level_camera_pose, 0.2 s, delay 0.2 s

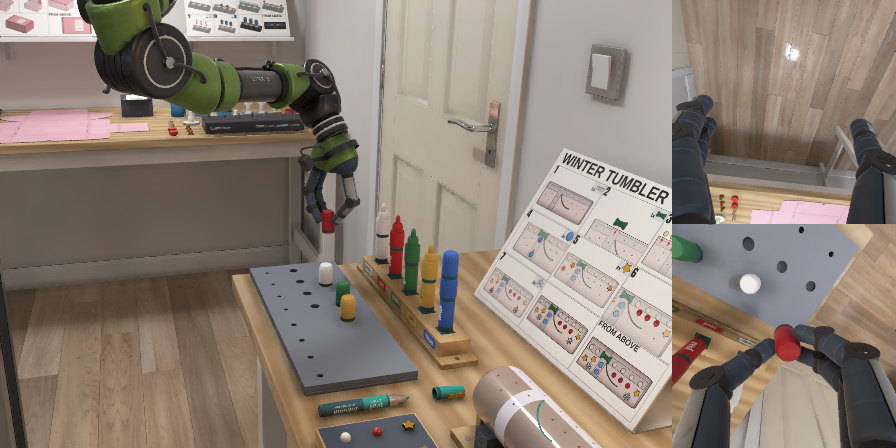R -3 408 1212, -6 100 4, -80 -7 60, 14, tips 0 -15 144, 12 17 146, -12 16 146. L -519 281 1857, 0 100 0, -93 0 -36, 126, tips 0 75 145, 12 -74 147, -12 -74 147. Base. Camera 519, 1 33 94, 100 -2 0
R499602553494600504420493560014t500500500i500500500m500500500 L370570714500600500407500464126t500500500i500500500m500500500 B500500500

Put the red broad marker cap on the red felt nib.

R508592549493600505421491560000t500510496i500490497m500492497
